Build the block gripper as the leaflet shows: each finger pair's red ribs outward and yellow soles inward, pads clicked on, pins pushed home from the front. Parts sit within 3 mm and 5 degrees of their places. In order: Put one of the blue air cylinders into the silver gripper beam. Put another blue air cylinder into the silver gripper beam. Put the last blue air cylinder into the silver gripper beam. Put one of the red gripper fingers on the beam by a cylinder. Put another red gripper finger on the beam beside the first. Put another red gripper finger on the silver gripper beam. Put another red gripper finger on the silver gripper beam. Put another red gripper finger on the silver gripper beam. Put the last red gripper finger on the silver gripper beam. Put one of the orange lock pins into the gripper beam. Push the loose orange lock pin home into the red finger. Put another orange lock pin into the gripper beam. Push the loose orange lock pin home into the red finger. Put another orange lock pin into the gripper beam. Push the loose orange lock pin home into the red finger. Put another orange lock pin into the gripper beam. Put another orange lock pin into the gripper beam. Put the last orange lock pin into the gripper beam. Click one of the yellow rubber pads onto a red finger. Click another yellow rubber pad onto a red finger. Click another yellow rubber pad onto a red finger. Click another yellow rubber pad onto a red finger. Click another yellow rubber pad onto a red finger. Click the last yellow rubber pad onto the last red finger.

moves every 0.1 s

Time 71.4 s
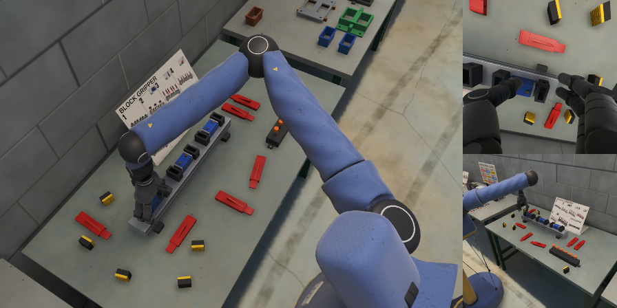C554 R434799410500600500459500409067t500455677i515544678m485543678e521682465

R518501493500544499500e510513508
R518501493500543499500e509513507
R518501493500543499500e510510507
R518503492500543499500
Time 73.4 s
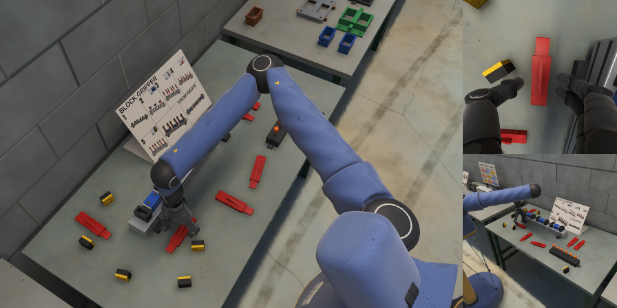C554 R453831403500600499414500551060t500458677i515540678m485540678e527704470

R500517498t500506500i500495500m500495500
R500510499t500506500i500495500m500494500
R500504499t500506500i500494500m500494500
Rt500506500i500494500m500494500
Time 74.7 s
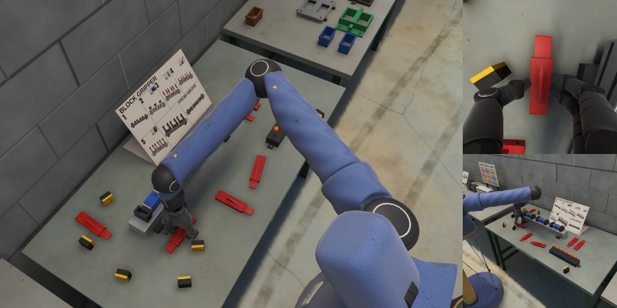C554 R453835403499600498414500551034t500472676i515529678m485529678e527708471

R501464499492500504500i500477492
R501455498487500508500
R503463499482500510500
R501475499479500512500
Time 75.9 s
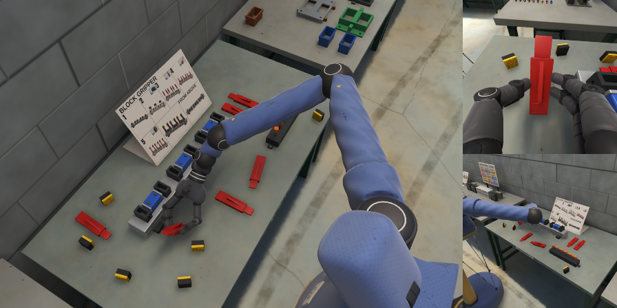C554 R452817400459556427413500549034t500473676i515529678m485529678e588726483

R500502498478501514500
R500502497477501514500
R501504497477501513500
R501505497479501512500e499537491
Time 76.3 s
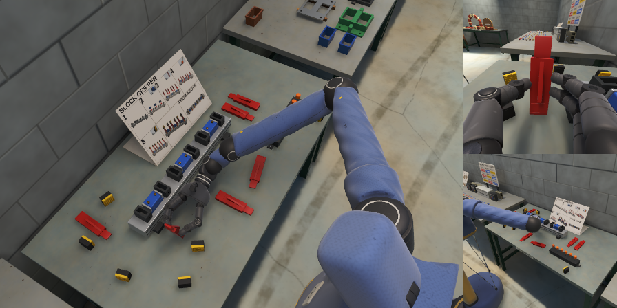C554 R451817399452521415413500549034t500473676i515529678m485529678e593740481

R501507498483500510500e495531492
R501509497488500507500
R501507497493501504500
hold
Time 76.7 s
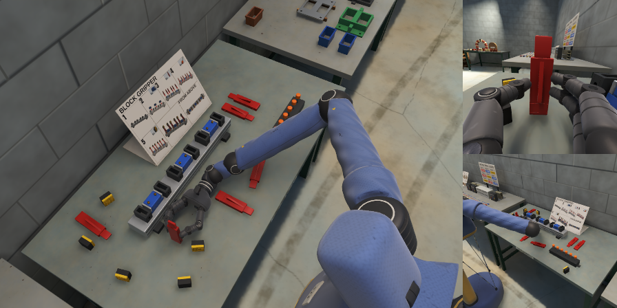C554 R451821398451500413413499549033t500473676i515529678m485529678e591750478

hold
hold
hold
R500500499
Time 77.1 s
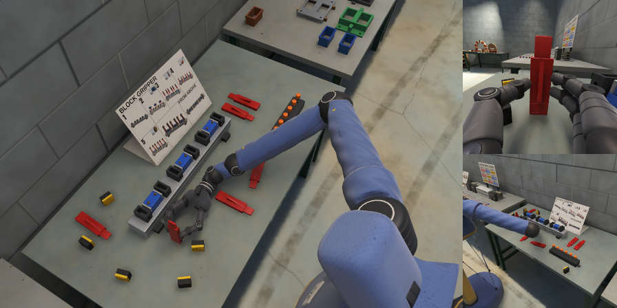C554 R451821398450499413413499550033t500473676i515529678m485529678e592751478

R500502499
R501505499499500500500
R501506499
R500505499
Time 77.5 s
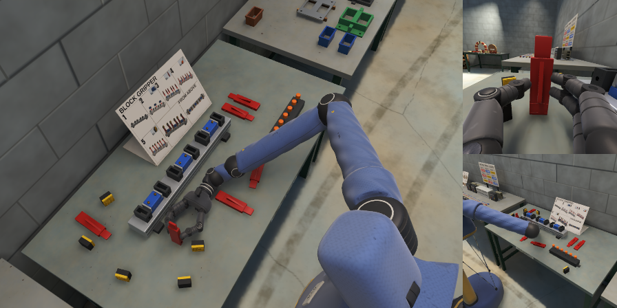C554 R451823398450498413413500550033t500473676i515529678m485529678e591753477

R500503498
hold
Rt500527489m500476492
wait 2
R500499499t500514496i500488497m500488497
R500498499t500501500i500499500m500499500
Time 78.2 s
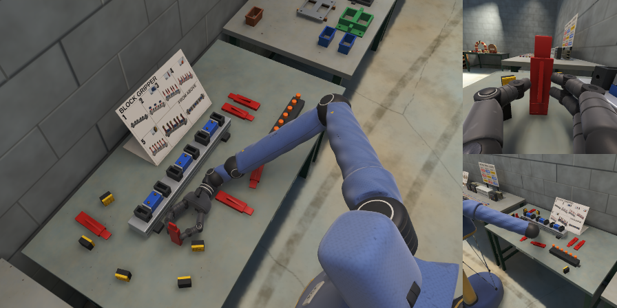C554 R451824398450498413413500550034t500472676i515529678m485529678e590753477

R500497498503500498500t500499500i500501500m500501500
R500496498507500496500t500498500i500503500m500503500
R499493498513500494500t500497500i500504500m500503500e503476507
R499490497519500491500t500492500i500508500m500508500e504470508
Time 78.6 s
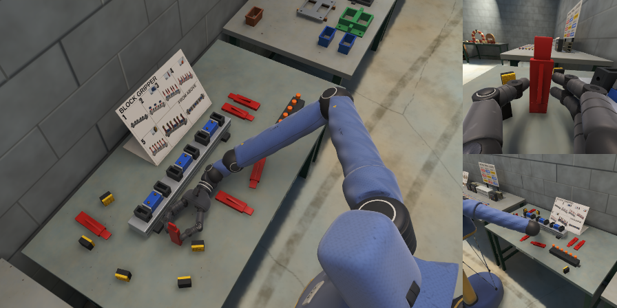C554 R451823398450514414414499550042t500468677i515533678m485532678e591747479

R500489496522499488500t500489500e500463509
R500490497523499487500t500492500e493463508
R499490497524499488500e487464507
R499489496524499488500e480465506
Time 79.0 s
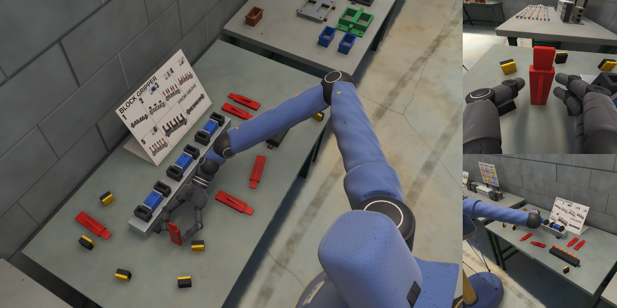C554 R451820397456550425413498550057t500459677i515538678m485538678e590732482

R498489496524496488500
R497489496524492488500
R497490496524486489500
R496490496525481490500
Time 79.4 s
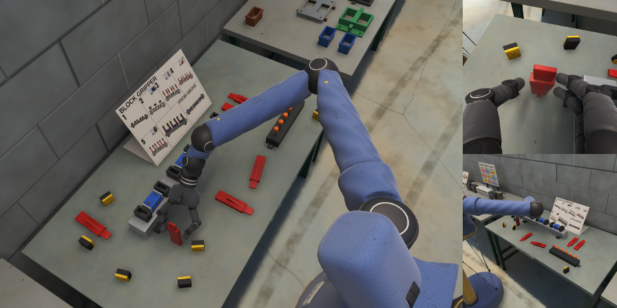C554 R450817397475578443407497536057t500459677i515539678m485539678e573718483

R496490495526478492500e425457488
R497490494527477494500
R498490494527477496500
R499492494527477498500
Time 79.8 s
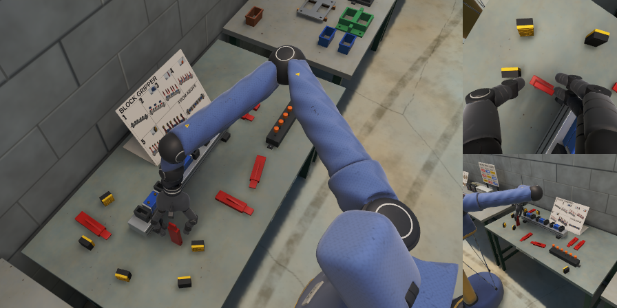C554 R450814396496596473400496502057t500459677i515539678m485539678e544701477

R499492494524477500500e441466472
R499493494520479501500e454470475
R500496496513485501500e470479482
R501498497507490500500e483486489
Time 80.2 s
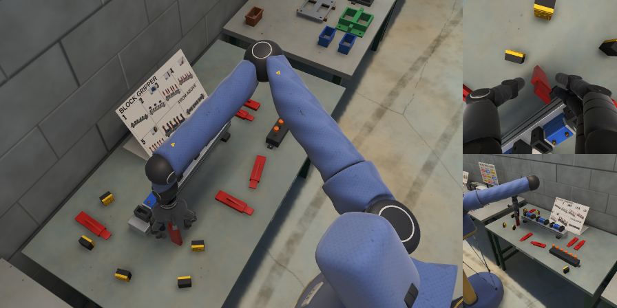C554 R450812395498600497403497474057t500459677i515539678m485539678e525688468

hold
hold
R500499498500500500500
hold
hold
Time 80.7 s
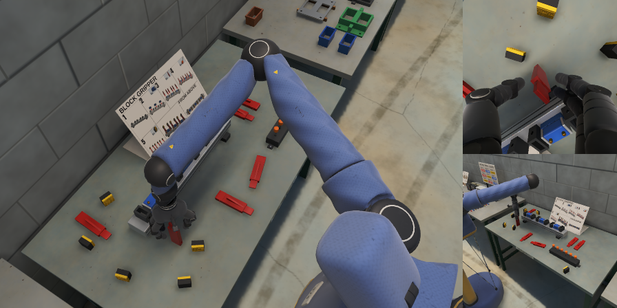C554 R449812395498600498404498472057t500459677i515539678m485539678e523686466

R500499498501489500500t500504500i500495500m500495500e498496498
R500498498501476500500t500505500
R499498498502464499500t500505500i500495500m500495500
R499498498502457499500t500505500i500495500m500495500e492491494
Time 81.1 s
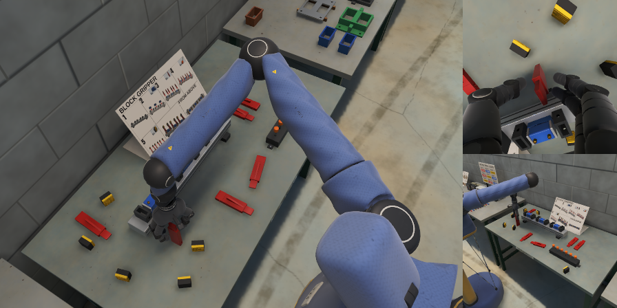C554 R449812395499600499419499442048t500463677i515534678m485534678e520684465

R499498497502462499500t500505500i500495500m500495500
R500498498501472500500t500505500i500495500m500495500
R501499499501485500500t500505500i500495500m500495500
R501499499500495500500t500505500i500495500m500495500
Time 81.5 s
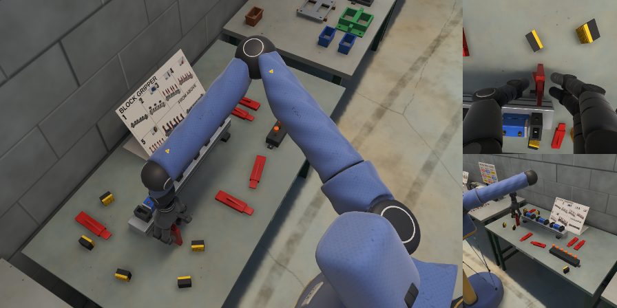C554 R449812395500600501451501413037t500469677i515529678m485529678e518681463

Rt500505500i500495500m500495500
Rt500505500i500495500m500495500
R500498499t500505500i500495500m500495500
Rt500505500i500495500m500495500
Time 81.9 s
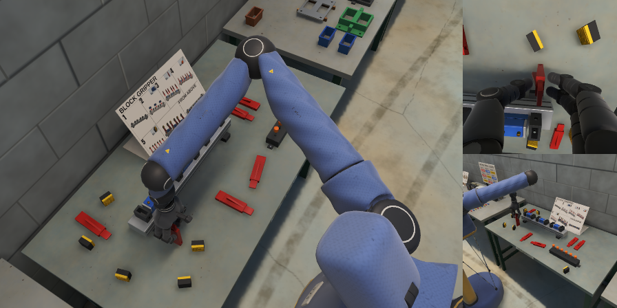C554 R449812395500600501452501412025t500475677i515523678m485523678e518681463

Rt500505500i500495500m500495500
Rt500505500i500495500m500495500
Rt500505500i500495500m500495500
Rt500501500i500494500m500495500
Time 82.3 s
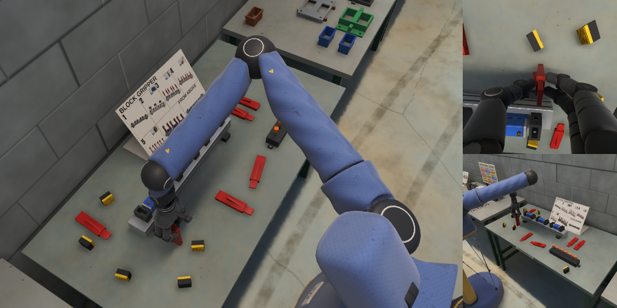C554 R449812395500600501452501412015t500480677i515518679m485518678e518681463

Rt500505498i500496498m500496498
Rt500516493i500488495m500488495
Rt500527487i500482491m500482491
Rt500528486i500479491m500479491
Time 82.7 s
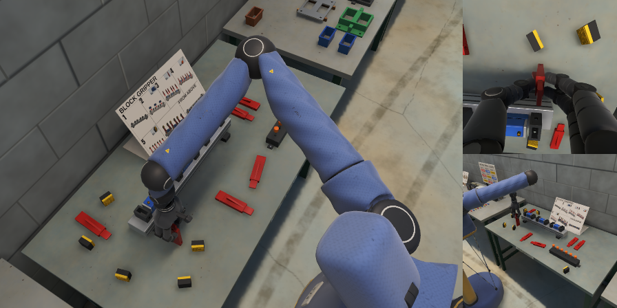C554 R449812395500600501452501412012t500482676i515516678m485516678e518681463

R500497498t500528486i500479490
R500490498m500479491e502492499
R500479499500498500500
R497465501500490500500
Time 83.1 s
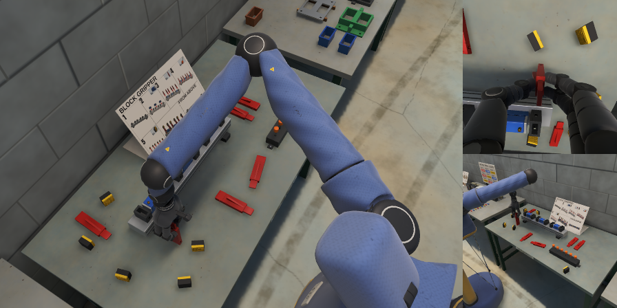C554 R449808395500600501453501412011t500482676i515516678m485516678e519677462

R494454503500480500500
R490450504500469500500e509466494
R487451506500461499500e507465492
R485457507501457499500e505470491
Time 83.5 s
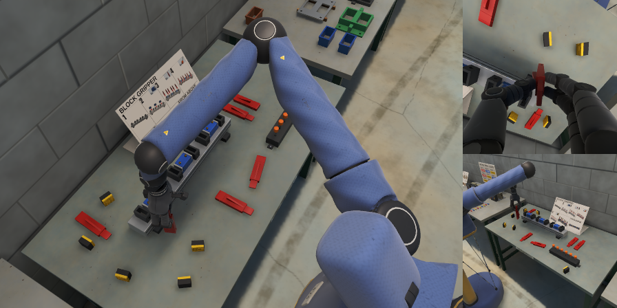C554 R445788397500600501495501400011t500482676i515516678m485516678e523663460

R485465507501457500500e504475491
R486477506500457500500e501482492
R486488507500457500500e497489493
R486496507501457500500e495493494
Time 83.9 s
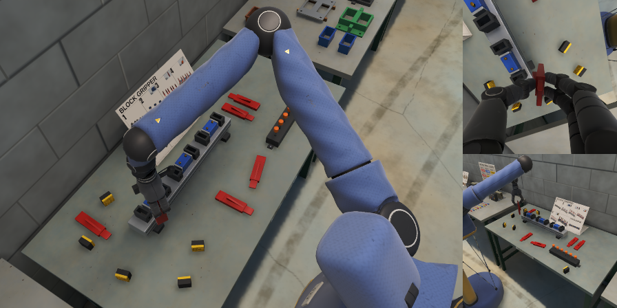C554 R438778401499600501558501419011t500482676i515516678m485516678e524654456

R485497507501457500500e493494493
R486498506500457500500e494494493
R486498506500456500500e495493493
R487498507500456501500e495493493
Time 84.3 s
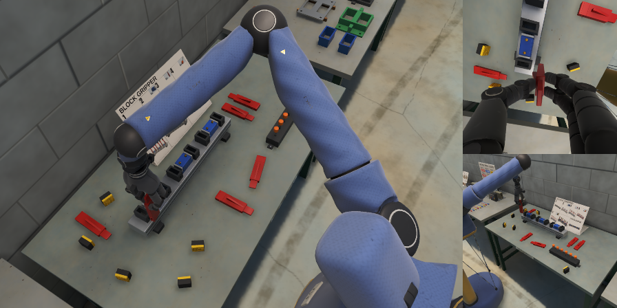C554 R432778405499600501596501472011t500482676i515516678m485516678e521651453

R486497507500455501500e494492492
R485497507500455501500e493493491
R486498507501455500500e492493490
R485498507501455501500e491493490
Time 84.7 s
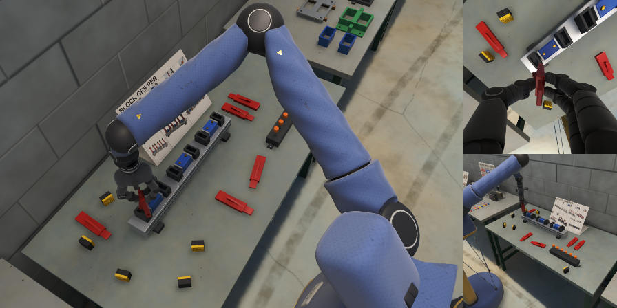C554 R425778409499600501592501540011t500482676i515516678m485516678e518646448

R486498507500455501500e491492489
R488501505500461500500e491502495
R492505503500473500500e494519507
R495505502500484501500e497522511
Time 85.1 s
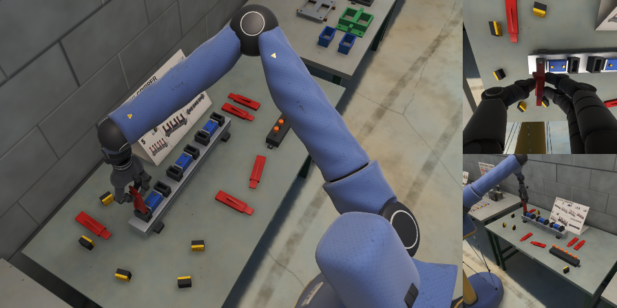C554 R420779412499600500556501583011t500482676i515516678m485516678e515647447

Re499513507
hold
hold
R501497498500500500500
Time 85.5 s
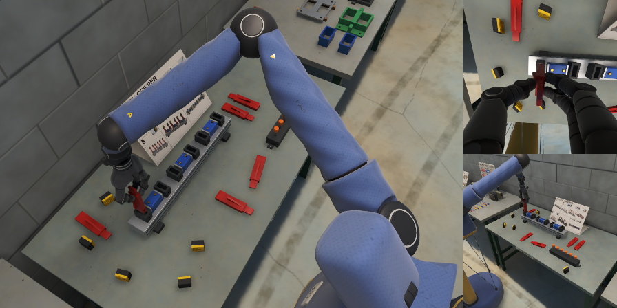C554 R419780412498600500551501586011t500482676i515516678m485516678e515650448

hold
hold
hold
R501499499
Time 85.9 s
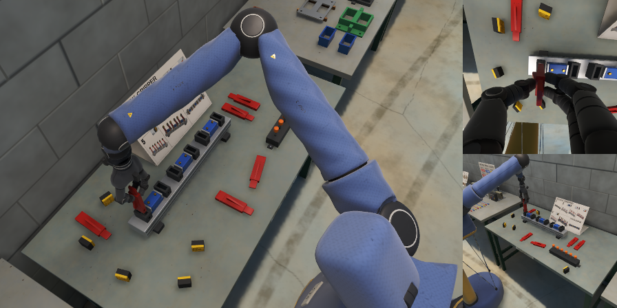C554 R419780412498600500551501586011t500482676i515516678m485516678e515650448

R501500499
R501501499499500500500
R501502499
R501504499
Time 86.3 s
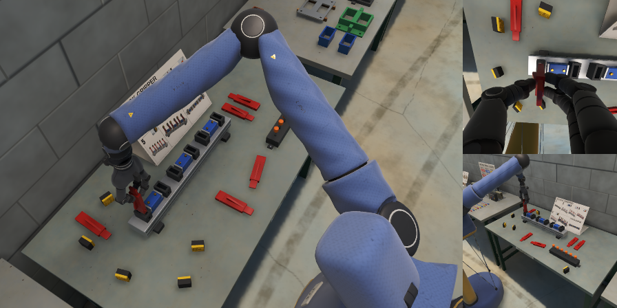C554 R419781412498600499551502586011t500482676i515516678m485516678e515651449

R501504498
R500504498
R500503498
hold
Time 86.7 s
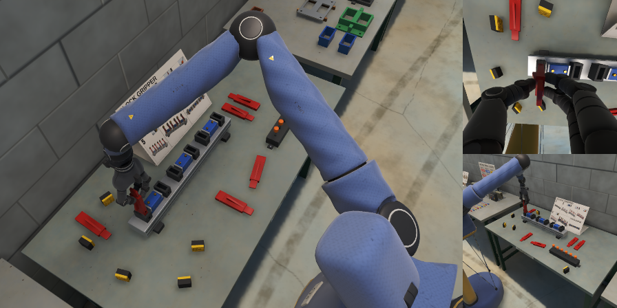C554 R419784412498600499551502586011t500482676i515516678m485516678e514652449

R501498499
hold
hold
R500502499
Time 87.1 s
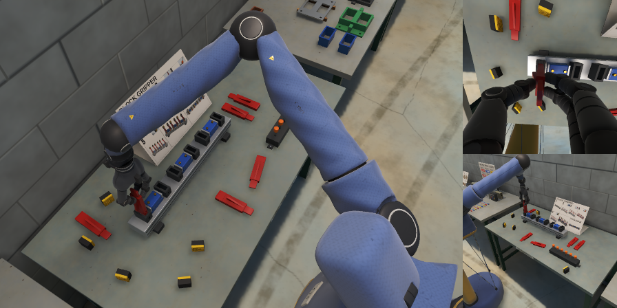C554 R420784413498600499551502586011t500482676i515516678m485516678e515653450

R500507499
R500513498
R501516498
R501514498
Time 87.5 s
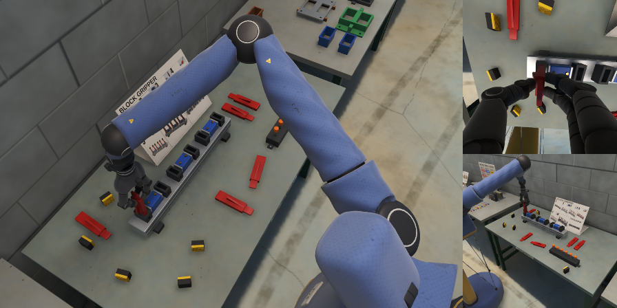C554 R419790412498600499551502586011t500482676i515516678m485516678e513656450

R501509499e498516506
R500503499
hold
hold
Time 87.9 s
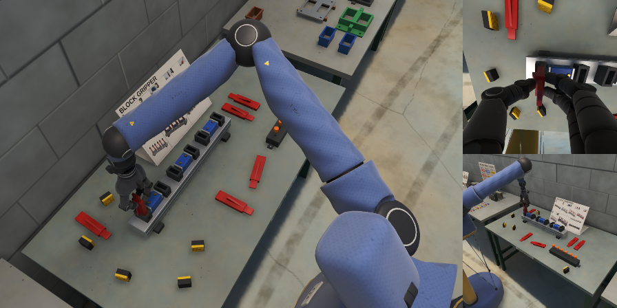C554 R419793413498600499551502586011t500482676i515516678m485516678e512660452

R501499498
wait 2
Rt500520490i500484493m500483493
Rt500507497i500494498m500494498
Rt500499500i500501500m500501500
Rt500498500i500502500m500502500
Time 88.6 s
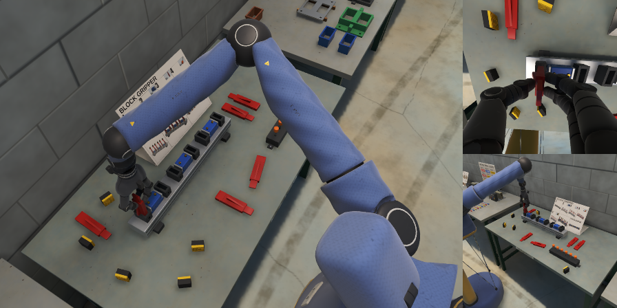C554 R420793413498600499551502586014t500480676i515517678m485517678e512660452

Rt500498500i500503500m500503500
Rt500497500i500504500m500504500
Rt500493500i500508500m500508500
Rt500493500
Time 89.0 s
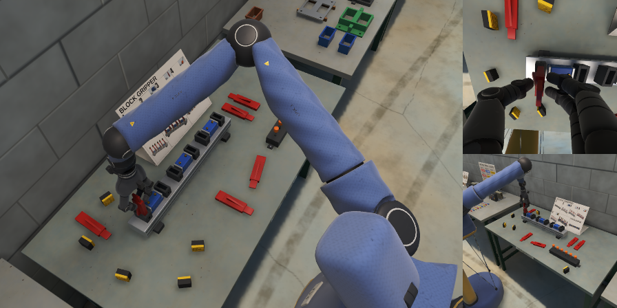C554 R420793413498600499551502586025t500475676i515523678m485523678e512660452

Rt500496500
hold
R500497499t500496500i500505500m500505500
R500489499t500488500i500513500m500513500
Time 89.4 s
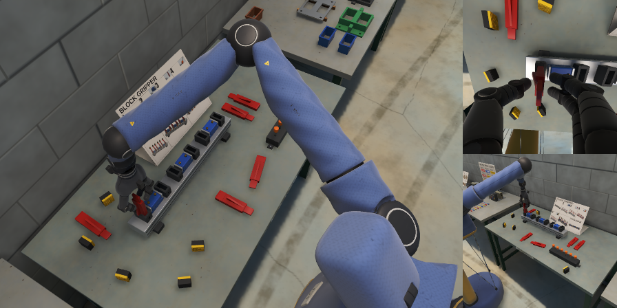C554 R419792413498600499551502586035t500471676i515528678m485528678e512660452

R501479498t500483500i500517500m500517500
R501466498t500486500m500514500
R503458499500502500500
R511464501500511500500
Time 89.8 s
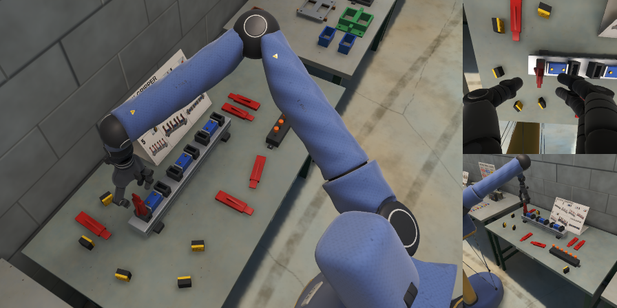C554 R421778413497600499554502584066t500455676i515543678m485543678e517653451

R522478504500522499500e521493510
R533490507500533499500i500501500e527502517
R541496508500542499500e533509523
R546499509500546499500e536512525
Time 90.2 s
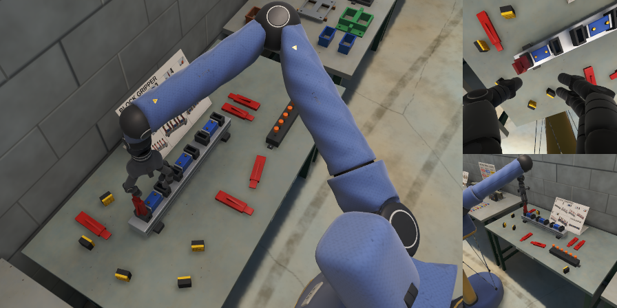C554 R436774416497600499590503544067t500455676i515544678m485544678e530652458

R547499509500547499500e537512523
R546499508500547498500e537512521
R546499508500547498500e538512519
R546500508500546498500e539512518
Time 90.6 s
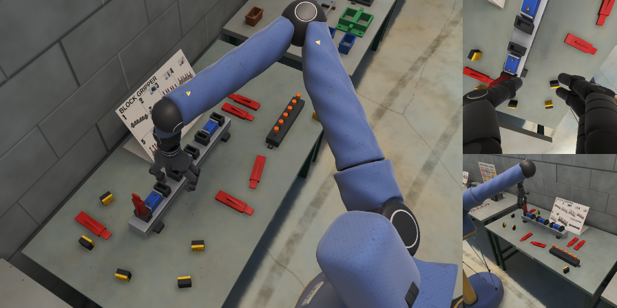C554 R457774420498600500596502473067t500455676i515544678m485544678e548657468

R547503508500546498500e539514517
R546513508500547499500e538519517
R546525509500547499500e537525517
R546535509500547499500e535531516
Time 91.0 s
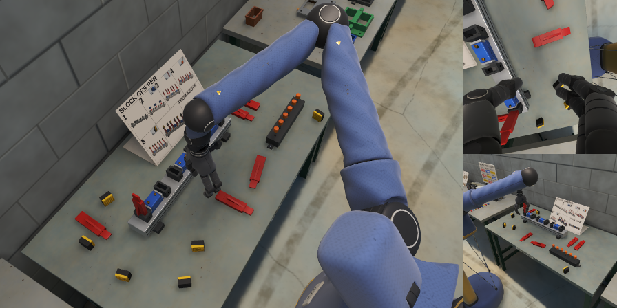C554 R477783425498600501554502416067t500455676i515544678m485544678e566664475

R546541509500547499500e536534515
R546543508500546499500e538535514
R546544508500546499500e538536512
R545543508500545499500e538535509
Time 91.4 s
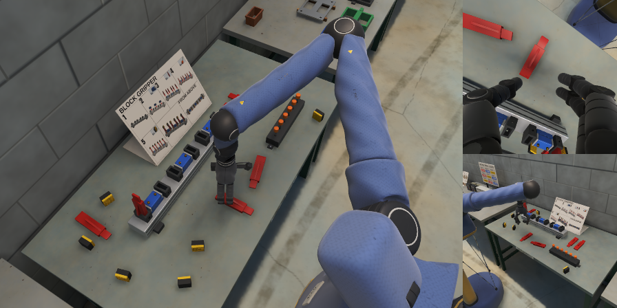C554 R498803429500600501486501401067t500455676i515544678m485544678e582679481

R541543507501541500500e537533507
R529543504501529500500e524530505
R516541502500516500500e510525503
R505531500500507500500
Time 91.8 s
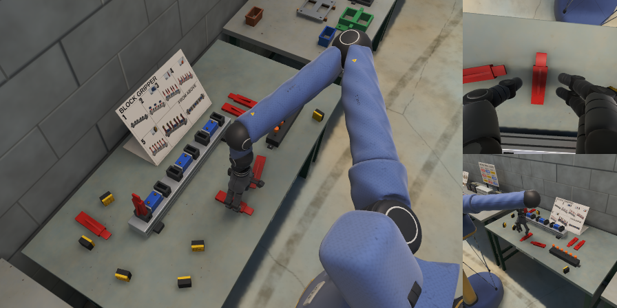C554 R509822431501600501450501413067t500455676i515544678m485544678e591691483

R501521499
R501509498
hold
hold
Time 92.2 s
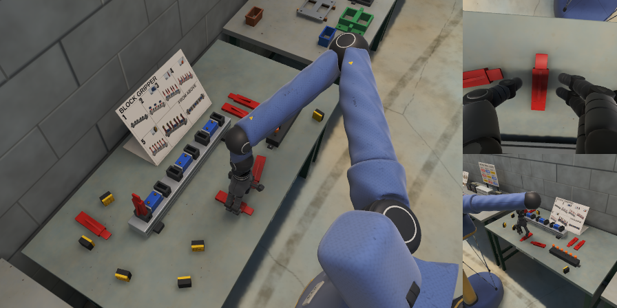C554 R509826431500600501449501414067t500455676i515544678m485544678e590694483

R500498499
hold
hold
hold
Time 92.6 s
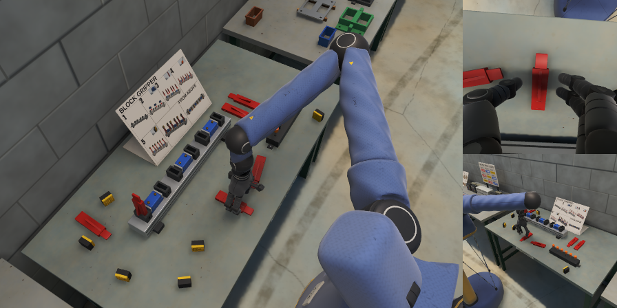C554 R509826431500600501449501414067t500455676i515544678m485544678e590694483

R500505499t500504500i500496500m500496500e503509501
R500512499t500505500i500495500m500495500e505519502
R501519499t500505500m500495500
R501522499t500505500i500495500m500495500
